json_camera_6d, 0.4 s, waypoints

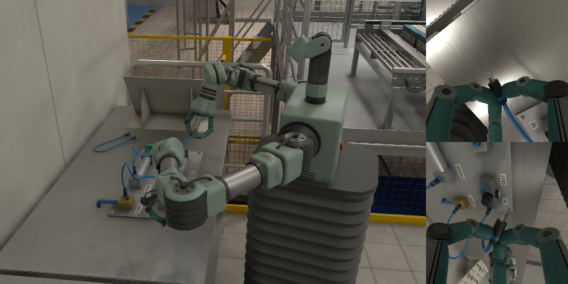R -67 -16 1501, -30 94 15, 74 33 -58, 7, tips 0 -14 133, 4 9 132, -7 9 132. L -144 249 1269, -7 92 39, -99 -12 11, 8, tips 0 15 131, 4 -8 130, -8 -8 130. Base. Camera 912, 0 -89 -46
{"right": {"position": [-0.067, -0.016, 1.501], "rotation": [0.598, 0.062, 0.799, 0.745, 0.327, -0.582], "gripper": 0.007, "thumb": [0.000, -0.014, 0.133], "index": [0.004, 0.009, 0.132], "middle": [-0.007, 0.009, 0.132]}, "left": {"position": [-0.144, 0.249, 1.269], "rotation": [-0.151, 0.374, -0.915, -0.986, -0.125, 0.112], "gripper": 0.008, "thumb": [0.000, 0.015, 0.131], "index": [0.004, -0.008, 0.130], "middle": [-0.008, -0.008, 0.130]}, "base": [0.000, 0.000, 0.000]}

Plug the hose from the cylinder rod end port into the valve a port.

{"right": {"position": [-0.136, -0.084, 1.536], "rotation": [0.532, 0.353, 0.770, 0.689, 0.348, -0.636], "gripper": 0.008, "thumb": [0.000, 0.007, 0.117], "index": [-0.015, -0.008, 0.108], "middle": [0.014, -0.008, 0.109]}, "left": {"position": [-0.130, 0.146, 1.327], "rotation": [0.048, 0.578, -0.815, -0.997, -0.020, -0.074], "gripper": 0.012, "thumb": [0.000, -0.006, 0.115], "index": [-0.016, 0.009, 0.104], "middle": [0.013, 0.009, 0.105]}, "base": [0.000, 0.000, 0.000]}
